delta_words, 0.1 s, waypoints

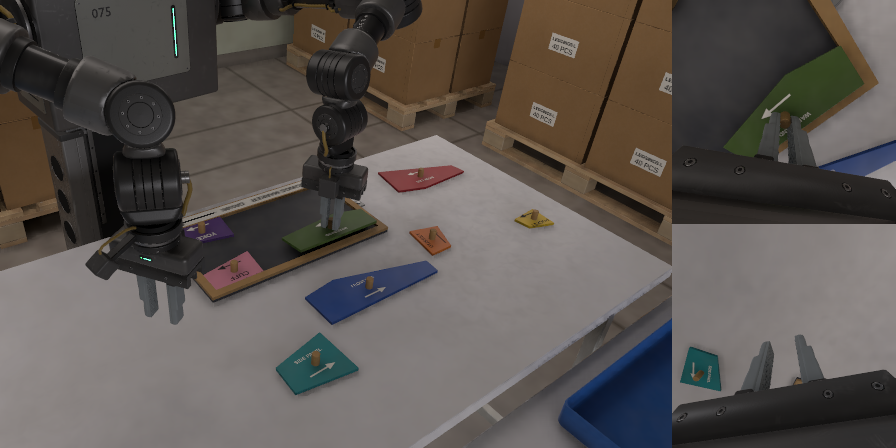R -192 592 627, 0 100 0, -95 0 31, 28. L 41 651 955, 0 100 -1, 95 0 -30, 11. Base. Camera 691, 4 57 82, 100 -8 0

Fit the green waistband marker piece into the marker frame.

R away 1 tipaway 0 L right 1 down 3 near 1 close 11 B501500501
